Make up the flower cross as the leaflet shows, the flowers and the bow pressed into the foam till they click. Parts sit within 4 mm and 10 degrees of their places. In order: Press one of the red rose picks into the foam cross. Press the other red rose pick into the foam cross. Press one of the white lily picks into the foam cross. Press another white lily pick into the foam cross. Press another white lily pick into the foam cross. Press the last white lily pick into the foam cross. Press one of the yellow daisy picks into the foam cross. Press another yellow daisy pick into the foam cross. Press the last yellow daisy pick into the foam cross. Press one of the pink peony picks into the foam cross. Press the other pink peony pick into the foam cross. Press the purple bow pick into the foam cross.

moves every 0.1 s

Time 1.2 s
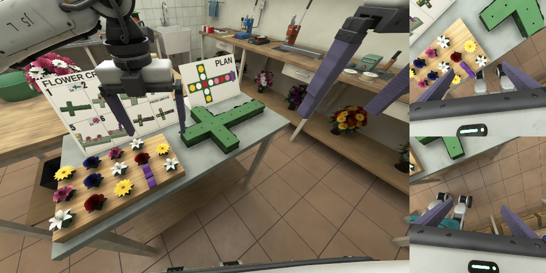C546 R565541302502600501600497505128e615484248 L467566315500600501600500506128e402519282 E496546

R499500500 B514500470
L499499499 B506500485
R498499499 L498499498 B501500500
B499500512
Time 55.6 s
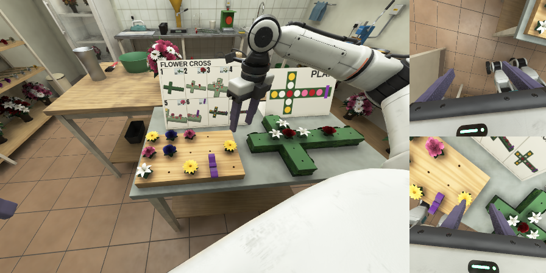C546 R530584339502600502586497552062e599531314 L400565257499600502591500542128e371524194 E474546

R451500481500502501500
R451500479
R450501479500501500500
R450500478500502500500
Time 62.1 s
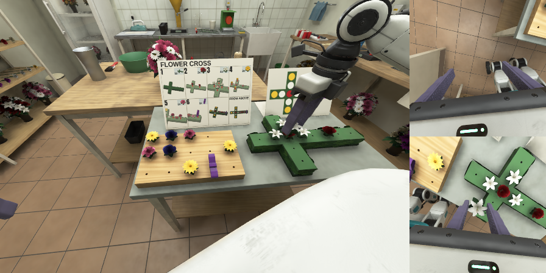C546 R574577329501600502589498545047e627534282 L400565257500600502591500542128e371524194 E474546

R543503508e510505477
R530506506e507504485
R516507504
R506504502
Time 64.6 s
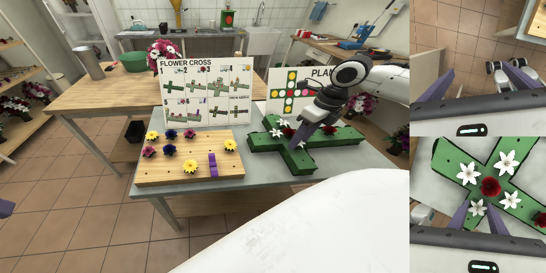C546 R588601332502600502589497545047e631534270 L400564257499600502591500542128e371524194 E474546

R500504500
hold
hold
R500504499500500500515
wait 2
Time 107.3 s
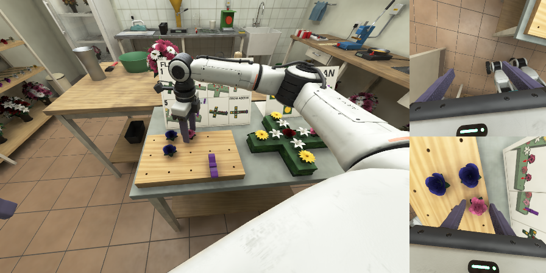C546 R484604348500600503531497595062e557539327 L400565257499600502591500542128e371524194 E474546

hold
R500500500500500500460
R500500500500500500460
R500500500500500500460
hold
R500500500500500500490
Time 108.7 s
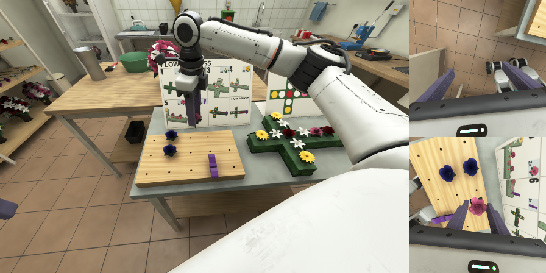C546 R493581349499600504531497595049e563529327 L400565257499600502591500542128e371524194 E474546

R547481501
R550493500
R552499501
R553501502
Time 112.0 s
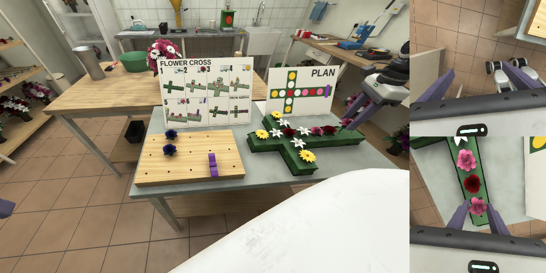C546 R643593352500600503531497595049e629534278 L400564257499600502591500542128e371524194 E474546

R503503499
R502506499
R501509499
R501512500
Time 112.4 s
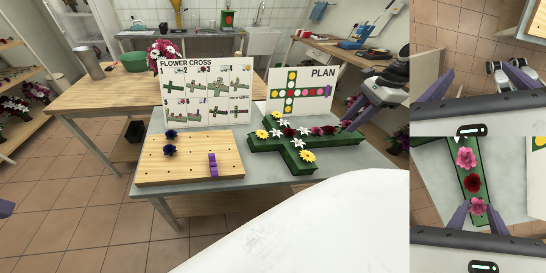C546 R644595351500600503531497595049e629534277 L400564257499600502591500542128e371524194 E474546

R501515500
R500515500
R500514500
R500508500
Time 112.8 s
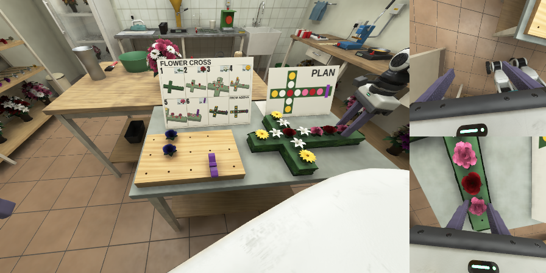C546 R644601351500600503531497595049e629534277 L400564257499600502591500542128e371524194 E474546

hold
R501504500
hold
R501504500499500500514
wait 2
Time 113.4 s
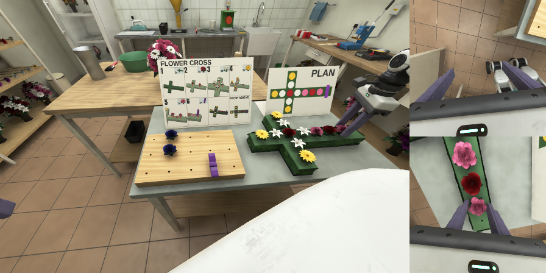C546 R644601352500600503531497595049e630534277 L400565257499600502591500542128e371524194 E474546

hold
R499499500
R499487500
R499474500
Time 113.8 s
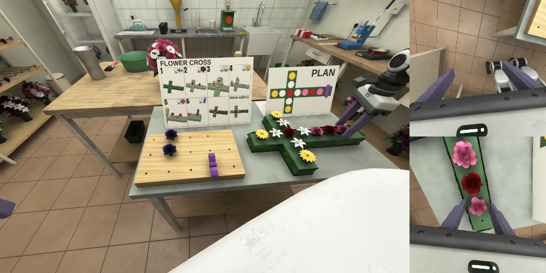C546 R644600351500600503531497595063e629534277 L400564257499600502591500542128e371524194 E474546

R496464498500502500500
R489460496500504500500
R474467491500507500500
R458479487500509500500
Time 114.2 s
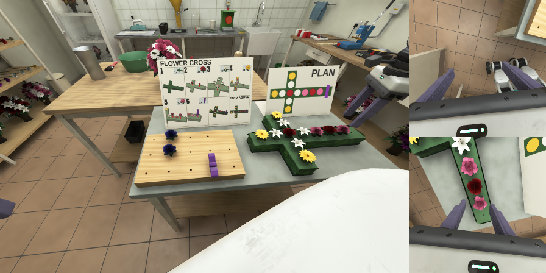C546 R638584350500600503537497593063e630534276 L400564257499600502591500542128e371524194 E474546

R450491484500511500500
R448498484499512501500
R448502484499512501500
R447502484499513501500e501503498
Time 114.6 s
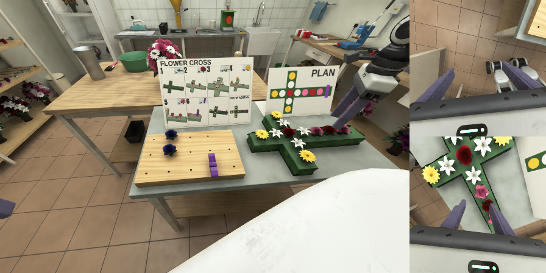C546 R619582344501600504550496586063e631533271 L400564257499600502591500542128e371524194 E474546

R448501484499514501500e499504503
R449500485499514502500
R448501485499514502500
R446501485499514501500
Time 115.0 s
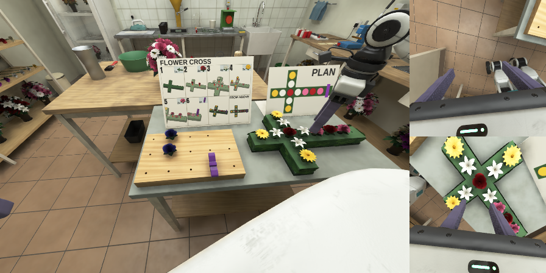C546 R594581337502600504569496572063e631533273 L400564257499600502591500542128e371524194 E474546

R446500485499514501500
R446500485499514501500
R447501485499514501500
R447501484500514501500
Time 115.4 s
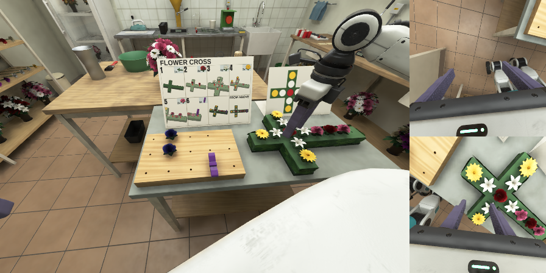C546 R571581331503600503583496556063e626534284 L400564257499600502591500542128e371524195 E474546

R447501483500514501500e482498531
R448501483499514501500e478498533
R448500484499514502500e473498536 Le500500499
R449499485499513501500e468498537
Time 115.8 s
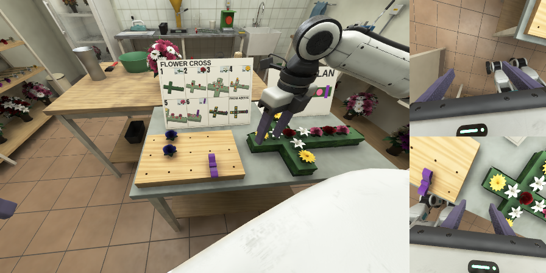C546 R549583323503600502593497537063e616534299 L400565257499600502591500542128e371524194 E474546

R450498485500513501500
R450500483500513501500
R449502483499512501500
R448505485499511501500
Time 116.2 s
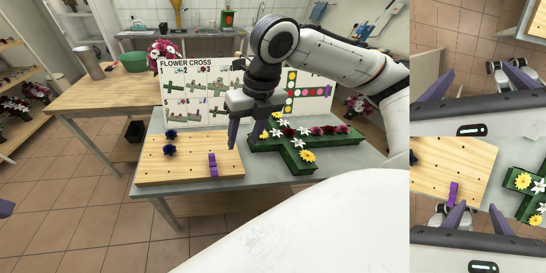C546 R527582316503600502598496519063e598533315 L400564257499600502591500542128e371524194 E474546

R451512486500510501500
R457518487500508501500
R472522492500505501500e474506510
R486521498e490506503
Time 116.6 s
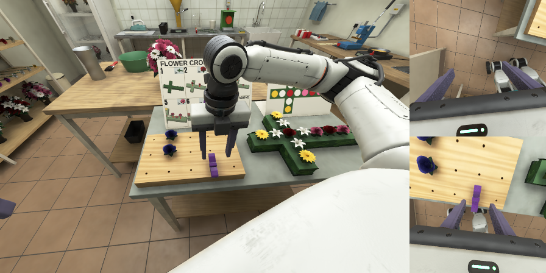C546 R509590311504600501600496507063e580535323 L400565257499600502591500542128e371524194 E474546

R496513500
R499504500
hold
R500500500
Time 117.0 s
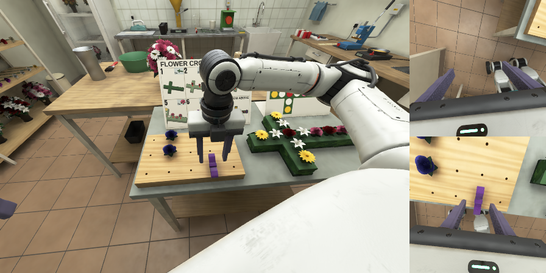C546 R508593311503600501600497507063e580536324 L400565257499600502591500542128e371524194 E474546

R501502500500500500478
R501509500
R501516501
R501520501
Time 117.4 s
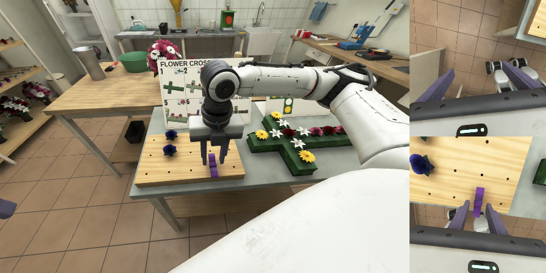C546 R508598311503600501600497507040e580538323 L400565257499600502591500542128e371524194 E474546

R501521500
R500516500
R500511500
R500505500
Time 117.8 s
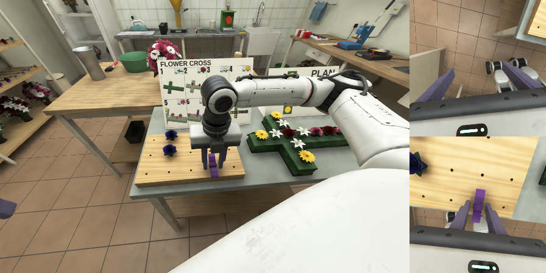C546 R508604311503600501600497507041e581541323 L400565257499600502591500542128e371524194 E474546

hold
hold
R500500500500500500460
hold
hold
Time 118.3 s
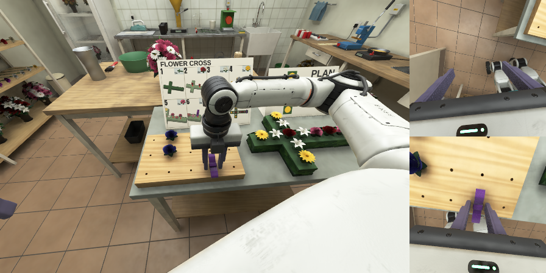C546 R508604311503600501600497507027e581541323 L400565257499600502591500542128e371524194 E474546

hold
hold
hold
R500493500
R500482501
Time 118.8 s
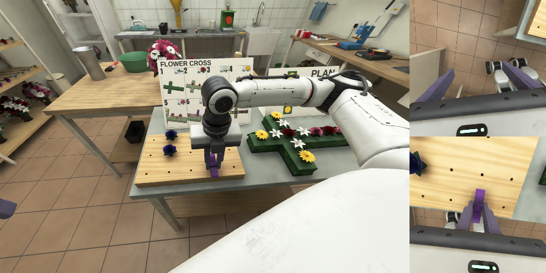C546 R508603311503600501600497507025e581541323 L400565257499600502591500542128e371524194 E474546

R501470501
R503460501
R511457503
R524461507
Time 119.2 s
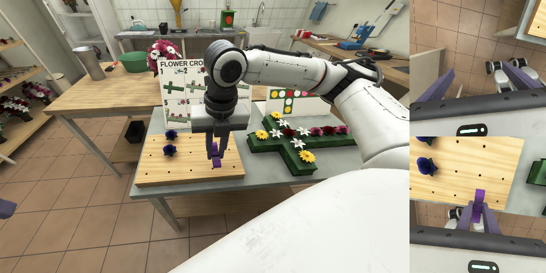C546 R510587312503600502600497507025e582534323 L400565257499600502591500542128e371524194 E474546

R537470511
R545482513
R550491514
R552496514
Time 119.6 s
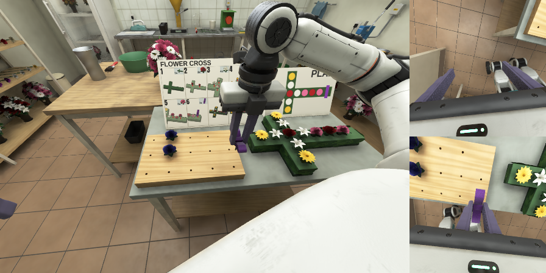C546 R529578317502600501600498507025e600532314 L400565257500600502591500542128e371524194 E474546

R552499514
R552501514
R552501514
R551501513
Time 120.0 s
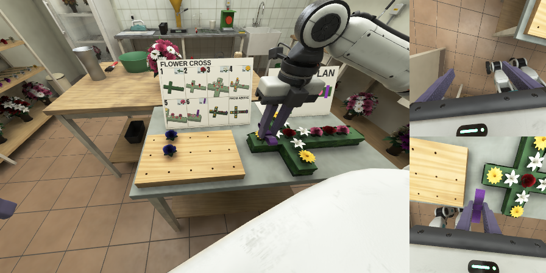C546 R552578323502600501600498507025e618534297 L400565257500600502591500542128e371524194 E474546

R550500514
R551499515
R552500515e516504470
R552500515e513505474
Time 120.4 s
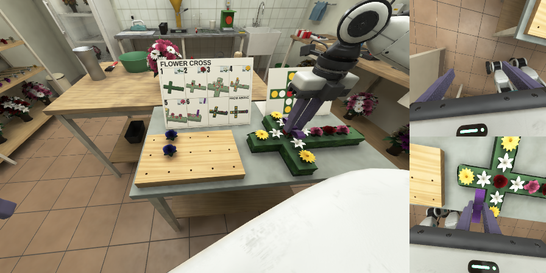C546 R575577329502600501600498507025e627533282 L400564257499600502591500542128e371524194 E474546

R552499516e510503478
R552499515e507500481
R552500515e506501485
R551501515
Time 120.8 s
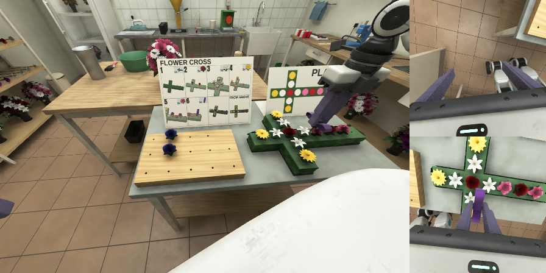C546 R598577336502600501600498507025e631534273 L400564257499600502591500542128e371524194 E474546

R551501515
R552501515
R552500516
R551498516
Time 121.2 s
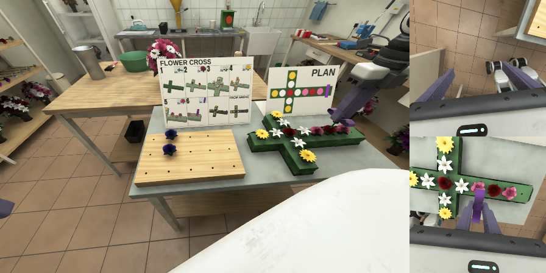C546 R621577342502600501600498507025e631533272 L400564257499600502591500542128e371524194 E474546

R550499516
R551500517
R551502517
R551504516
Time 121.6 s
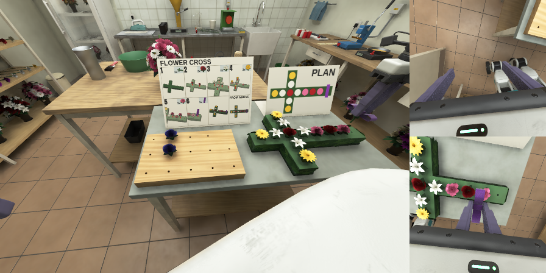C546 R643577348501600501600499507025e629533279 L400564257499600502591500542128e371524194 E474546

R544514513
R533529510
R521534508
R510529505
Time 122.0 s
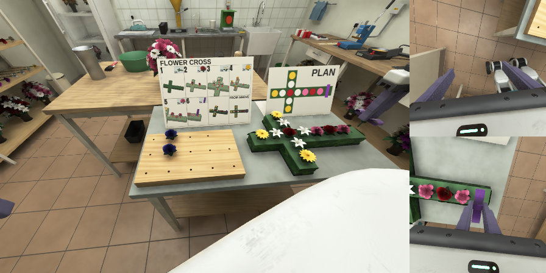C546 R658587352502600501600498507025e625534285 L400564257499600502591500542128e371524194 E474546

R502519503
R500508501
hold
hold
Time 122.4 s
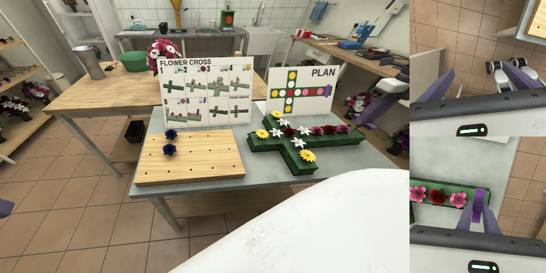C546 R659592353503600501600497507025e626534285 L400564257499600502591500542128e371524194 E474546

R500502501
R500504501
R500507500
R500510500
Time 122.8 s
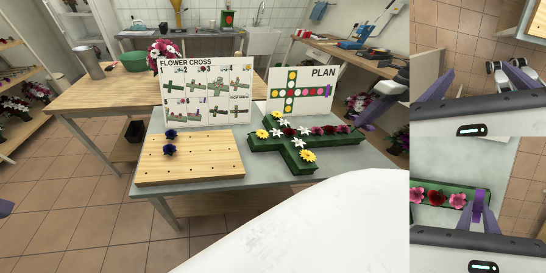C546 R659594353503600501600497507025e626534285 L400564257499600502591500542128e371524194 E474546

R500513500
R500515500
R500516499
R500514499
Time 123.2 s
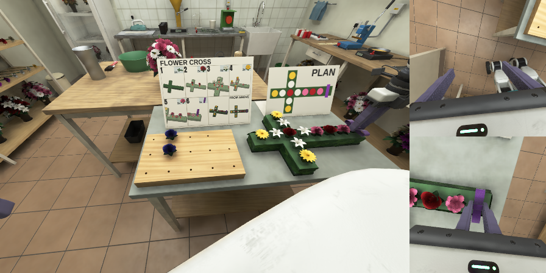C546 R659601352503600501600497507025e626534284 L400564257499600502591500542128e371524194 E474546

R500508499
hold
R499505500
hold
R499505500499500500515
R499505500499500500510
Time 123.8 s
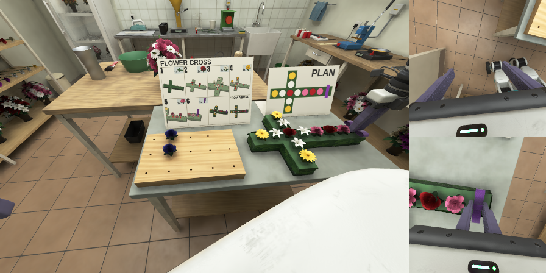C546 R660601353503600502600497507025e626534284 L400564257499600502591500542128e371524195 E474546

hold
hold
R500500500500500500500
R500490499
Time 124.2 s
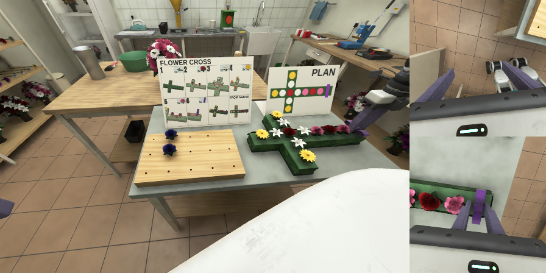C546 R659602352503600501600497507035e626534284 L400564257499600502591500542128e371524194 E474546

R501481500
R501471501
R499463500
R496459497
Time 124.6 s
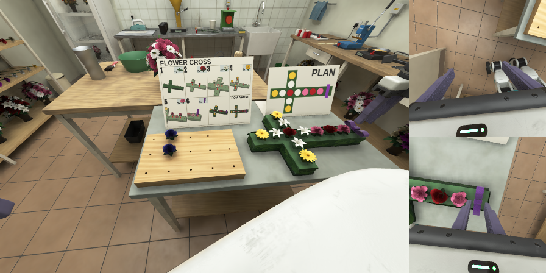C546 R659588352503600501600497507035e626534285 L400564257499600502591500542128e371524194 E474546

R492458493
R486464487
R482472482
R483481483
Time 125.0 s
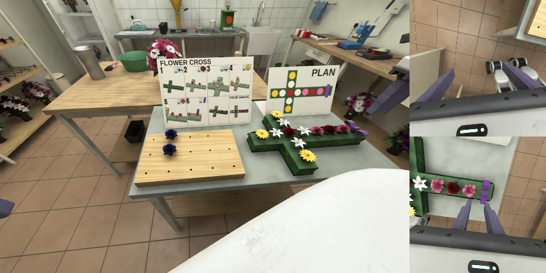C546 R653573347504600502600496507035e628533281 L400564257499600502591500542128e371524194 E474546

R486488487
R492495493
R497499498
hold
